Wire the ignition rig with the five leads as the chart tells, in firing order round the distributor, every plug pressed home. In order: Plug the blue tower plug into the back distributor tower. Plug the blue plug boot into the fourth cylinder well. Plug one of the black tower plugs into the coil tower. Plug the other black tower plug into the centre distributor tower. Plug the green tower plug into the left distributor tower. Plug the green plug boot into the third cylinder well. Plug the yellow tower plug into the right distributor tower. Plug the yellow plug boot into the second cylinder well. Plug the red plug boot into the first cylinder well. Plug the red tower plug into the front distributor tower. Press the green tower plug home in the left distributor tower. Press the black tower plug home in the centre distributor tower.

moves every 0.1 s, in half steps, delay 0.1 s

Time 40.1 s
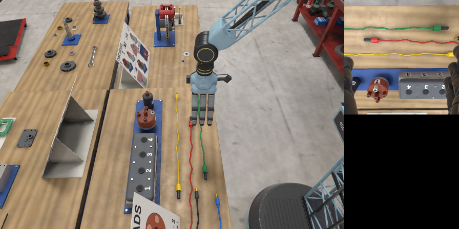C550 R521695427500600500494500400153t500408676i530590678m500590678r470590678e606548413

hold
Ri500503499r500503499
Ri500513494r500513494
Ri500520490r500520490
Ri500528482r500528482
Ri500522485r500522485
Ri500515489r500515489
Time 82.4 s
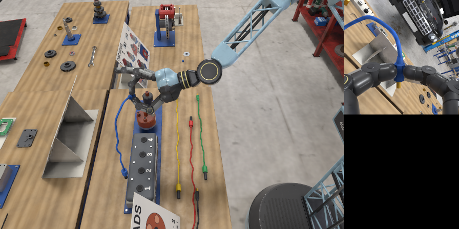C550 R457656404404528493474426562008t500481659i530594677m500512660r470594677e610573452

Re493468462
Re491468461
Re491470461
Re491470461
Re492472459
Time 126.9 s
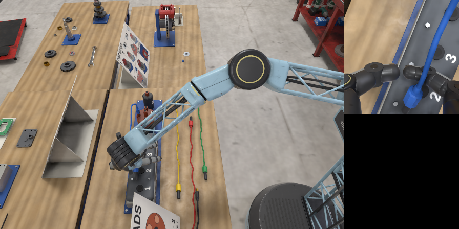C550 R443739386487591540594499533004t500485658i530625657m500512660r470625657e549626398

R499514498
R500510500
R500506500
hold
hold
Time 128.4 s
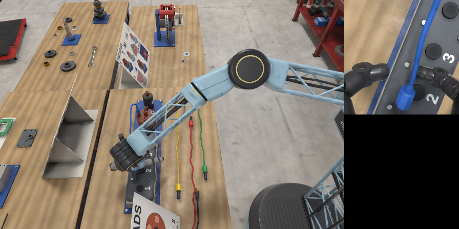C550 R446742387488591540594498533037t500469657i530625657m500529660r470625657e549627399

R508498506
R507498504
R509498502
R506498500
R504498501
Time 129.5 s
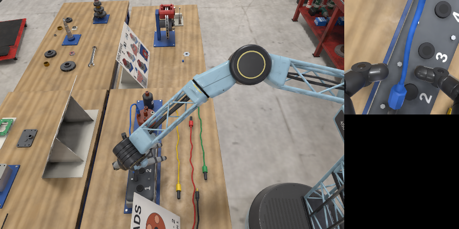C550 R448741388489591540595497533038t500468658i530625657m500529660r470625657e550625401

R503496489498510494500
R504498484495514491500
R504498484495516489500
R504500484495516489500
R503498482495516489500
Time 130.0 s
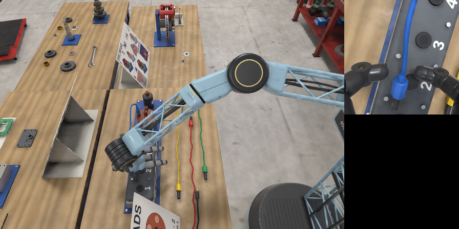C550 R449741384500593537597491522038t500468658i530625657m500529660r470625657e548629397

R505498482495516489500
R506498484495516491500
R502498485495514491500
R500498487498512492500
R501500489498510494500
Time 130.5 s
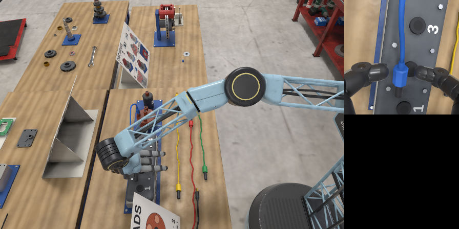C550 R451740380513594532598483509038t500468658i530625657m500529660r470625657e546637390

R502500493499506496500
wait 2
R500500500
hold
Rt500503500m500498500
R500500500t500506500m500495500
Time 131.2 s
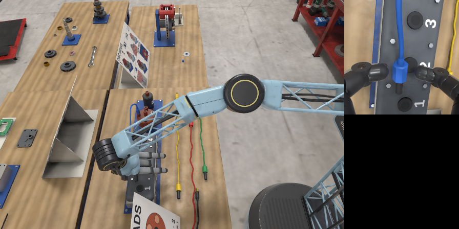C550 R451740378516594531598481506038t500469658i530625657m500529660r470625657e546640387

R500502500
Rm500495500
Rt500502500m500495500
Rt500502500m500495500
Rt500503500m500495500
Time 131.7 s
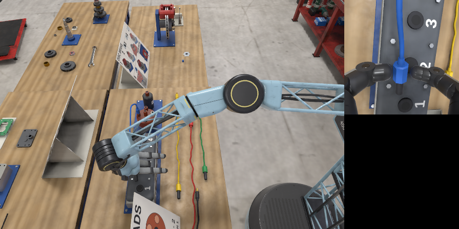C550 R451741378516594531598481506025t500474658i530625657m500522660r470625657e546640387

Rt500503500m500495500
Rt500504500m500495500
Rt500499500m500499500
Rt500501499i500498502m500497498r500498502
Rt500503498i500494505m500495497r500493506
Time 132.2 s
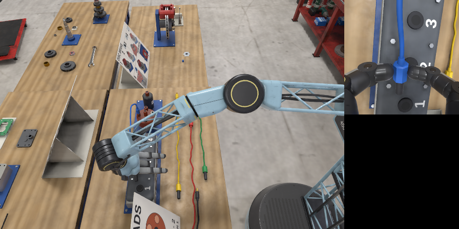C550 R451741378516594531598481506020t500476658i530625657m500518661r470625657e546640387

Rt500504497i500493506m500493496
Ri500493506m500494497r500493506
Rt500505498i500492506m500493497r500492506
Ri500492506r500492506
Ri500492506r500492506
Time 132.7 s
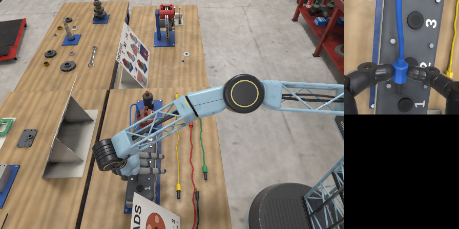C550 R451741378516594531598481506017t500477657i530615665m500517659r470615665e546640387

Rt500505498i500492505r500492505
hold
Ri500497502r500497502
R501496502501500502500i500495502r500496502
R501494504503498503500
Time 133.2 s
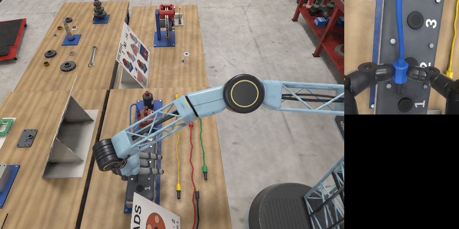C550 R451741378516594531598481506017t500477658i530606671m500517659r470606671e546640387

R501492504504496507500i500497502r500498501
R503490503507494508500i500495503r500497501
R503486503508492512500
R502484501510492514500i500498501m500493498r500496502
R503484503510492514500i500500499r500496502
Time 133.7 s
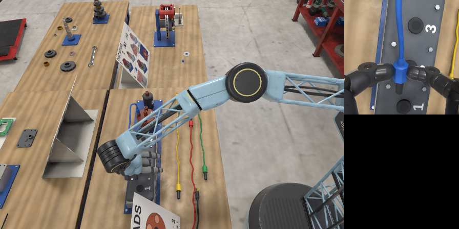C550 R451738379507593537599488510017t500477658i530598675m500517659r470600674e547633391

R504484505510492514500
R502482506508492514500t500506498i500499500m500493497r500497501
R503482503508492514500i500496502r500498501
R503484503508492514500
R503488503508494512500
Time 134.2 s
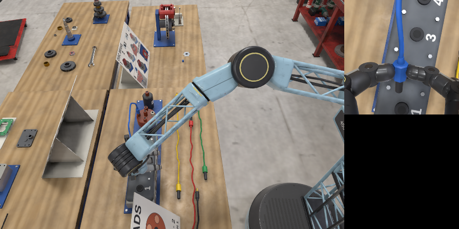C550 R451734381491589546599501517015t500478658i530596676m500516660r470596676e550619395

R503490503505496509500
R501492504504498505500
hold
hold
hold
R503498503502498501500
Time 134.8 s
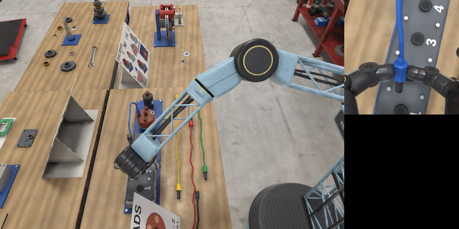C550 R451732381486587548598505519015t500478658i530595677m500516660r470595676e551616395

R504494507507496504500
R504490513512494507500
R503490516517492508500
R504490522521490508500
R505488525523488508500
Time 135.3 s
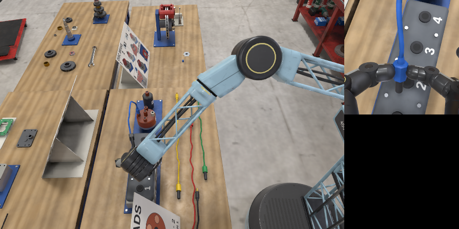C550 R452730385478580557596508526015t500478658i530595677m500516660r470595676e551611393

R507486529524488510500
R507486529524488512500
R505492530524490512500
R505492532526490511500
R506496534526488509500
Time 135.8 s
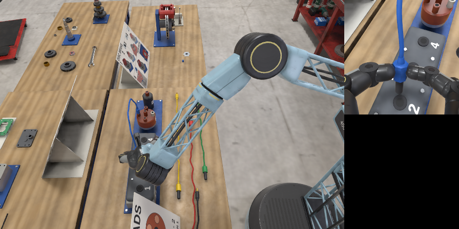C550 R453727393466565568593510536015t500478658i530595677m500516660r470595676e552607390

R508496535524488512500
R507498538524488512500
R506500536524488512500
R506502536524488512500
R509504537524488512500
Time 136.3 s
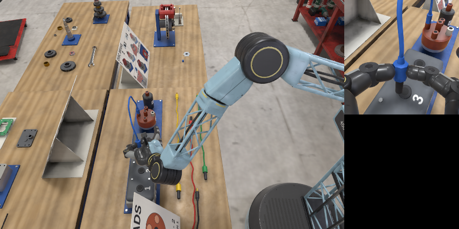C550 R454726403451544576586510550015t500478658i530595677m500516660r470595676e552606386

R508504541526488509500
R507506544526486509500e494524500
R507506544525486507500
R509508543525488507500
R507506538523488506500
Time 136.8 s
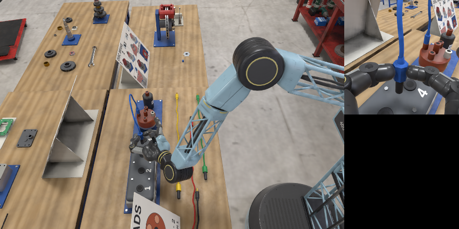C550 R456727413441525577580504560015t500478658i530595677m500516660r470595676e551610386

R507510531518488505500
R505508525514492504500
R506506521510496505500m500492496r500499500
R503502510505498503500
hold
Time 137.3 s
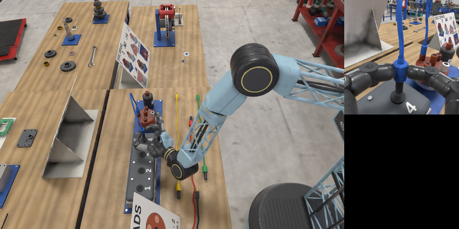C550 R457729420434512574575499566015t500478658i530595677m500516660r470595677e549615385

hold
hold
hold
R500502500502500501500
R499504498
R499508498
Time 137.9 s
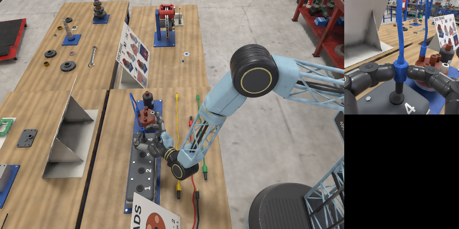C550 R457729420434511575575499566015t500478658i530595677m500516660r470594676e549616385

R498508499501500504500
R498510499
R497514497502498501500
R499516498
R502516499
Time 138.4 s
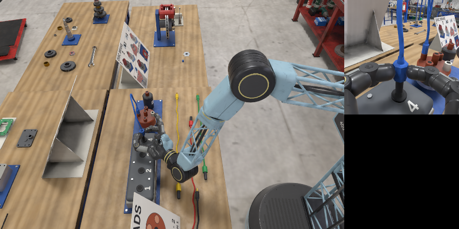C550 R456732419434509574574499567015t500478658i530595677m500516660r470594676e548620384

R500512500
R499510498
R501506498
hold
hold
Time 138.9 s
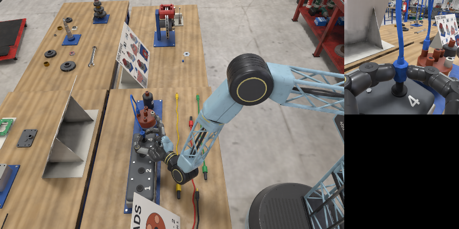C550 R456734419434509574574499567015t500478658i530595677m500516660r470594676e547623384

R500500500
R500502500t500506497i500502499m500489494r500502499
R500506500t500510495i500504498m500482490r500505498
R500508500t500514493i500503498m500477486r500503498
R500510500i500501499m500477485r500501500
R500508500t500515492i500498501m500476485r500498501
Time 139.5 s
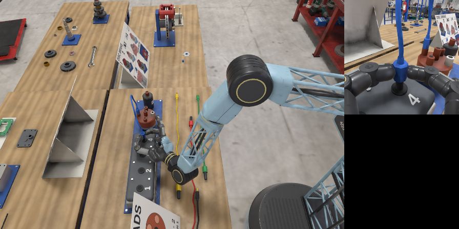C550 R456736419434509574574499567015t500479658i530597675m500516660r470598675e547624384

R502508499r500498501
hold
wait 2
R500506500
R500508500
R500512500
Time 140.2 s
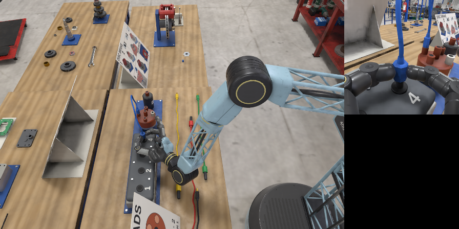C550 R456737419433509574574499567014t500479658i530595676m500516660r470595676e547625384

R501512502
R500512500
R500514500
R502518499
R502522499
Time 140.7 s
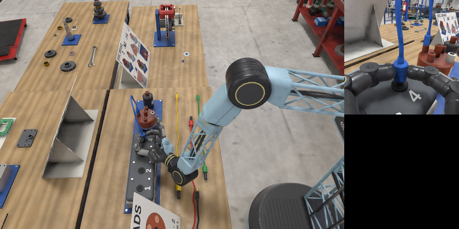C550 R456738419433508574574499567014t500479658i530595676m500516660r470595676e547627384

R502524499
R502526499
R502524499
R502520499
R502518499
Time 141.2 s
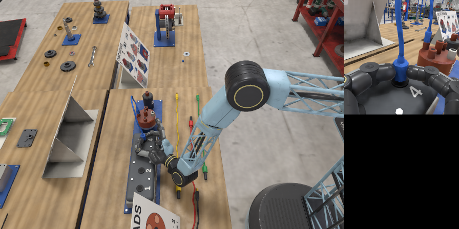C550 R456741420433508574574499567014t500479658i530595676m500516660r470595676e546629384

R502518499500500500500
hold
hold
hold
R502510499t500508496m500487493
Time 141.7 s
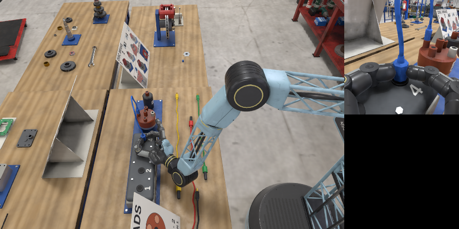C550 R456742420434509574574500567014t500479658i530595676m500516660r470595676e546629384

R502506499t500501500m500499500
R502502499t500499500m500501500
R502500499
R500498500t500499500m500501500
R499494502t500498500m500501500
R497492503t500494500i500502499m500505500r500502499
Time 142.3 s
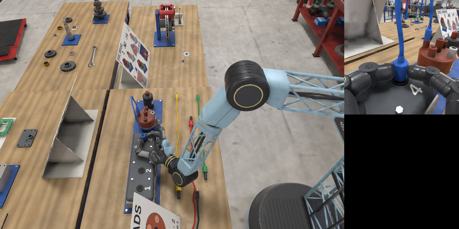C550 R456741419434510574574500567017t500478658i530595676m500518661r470595676e546629384

R495490506t500492500i500515492m500509499r500515492
R495492506t500494499i500519489m500507499r500517491
R497494503t500499500i500522486m500503500r500516490
Rt500502500i500515489r500515489
R500498500i500510492m500499500r500512490
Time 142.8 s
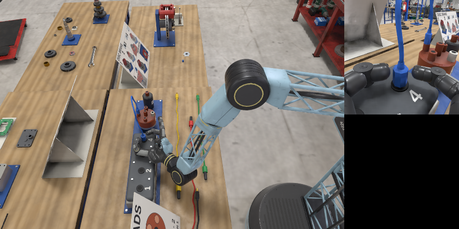C550 R455739420434509574574499567032t500471658i530613666m500525660r470611668e546628384

Ri500506495r500510492
hold
Rt500501500i500502498m500498500
R501500502t500504500m500495500
Rm500495500
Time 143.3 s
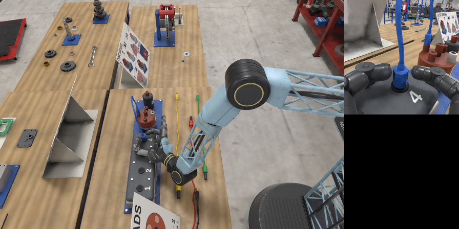C550 R455739420433509574574499567028t500473658i530624657m500524660r470625657e546628384

R499500502t500504500m500495500
Rt500499500m500495500
Rt500499500m500499500
Rt500505497i500496503m500490495r500496503
R500502500t500513493i500493506m500481488r500493506
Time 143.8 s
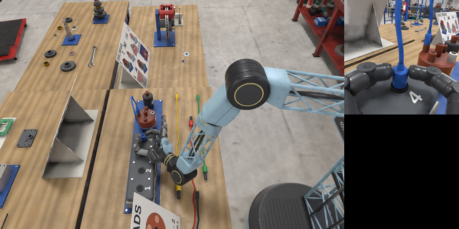C550 R455739421433509574574499567021t500475658i530625657m500519660r470625657e546628384

R500506500t500517490i500493506m500474483r500493506
R500508500i500492506m500476485r500492506
R500512500t500517492i500492506m500475485r500492506
R502514499i500492506r500492506
R502516499i500492505r500492505
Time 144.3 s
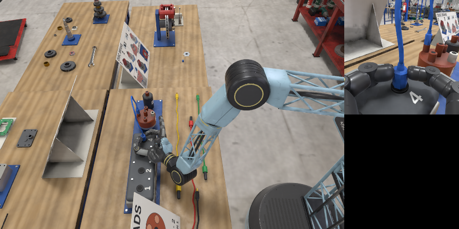C550 R455739421433508574574499567017t500478657i530613666m500517659r470613666e546628384

R501518502i500492505r500492505
R501518502i500492505m500474485r500492505
Ri500492505r500492505
R502520501i500492504r500493504
hold
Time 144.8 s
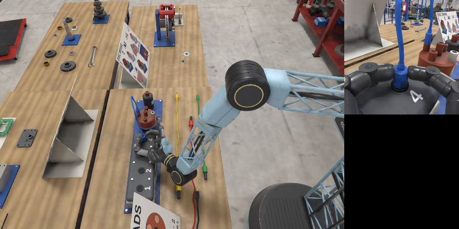C550 R455740421433508574574500567016t500478657i530601674m500517659r470601674e546629384

hold
Ri500497501m500474484r500498501
R501518502
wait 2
R501514502
R501510502
R501506502
R501504502
